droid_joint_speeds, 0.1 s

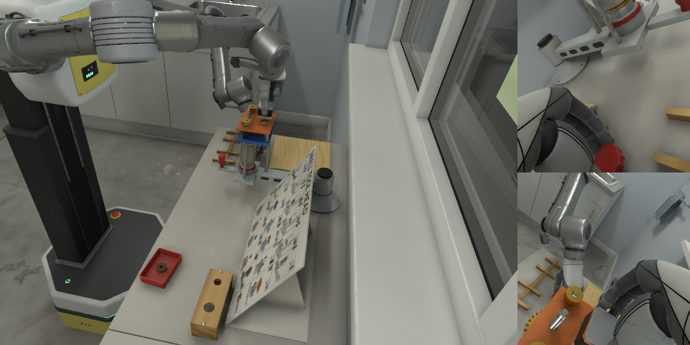R joints 101 46 -91 94 128 -45 -36, 643 -2 314, -1 0 -100, 0 100 0, 36, tips 14 24 134, 26 76 135, 7 76 135, -12 47 60. L joints 50 61 -88 112 26 -32 53, 576 193 25, 0 0 -100, -76 65 0, 29, tips 15 -27 134, 26 -72 135, 6 -72 135, -11 -46 60. Torso joints 727. Base. Camera 779 -954 816, -12 78 -61, 98 19 5

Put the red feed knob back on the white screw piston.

[-0.01, -0.01, 0.01, -0.03, 0.00, -0.01, -0.02, 0.80, 0.000, 0.000, 0.000, 0.000, 0.000, 0.000, 0.000, 0.000, 0.000, 0.000, 0.000, 0.000, 0.02, 0.00, 0.00, 0.02, 0.02, -0.02, 0.00, 0.86, 0.000, 0.001, -0.010, 0.000, 0.000, 0.000, 0.000, 0.000, 0.000, 0.000, 0.000, 0.000, 0.000, 0.000, 0.000, 0.00]
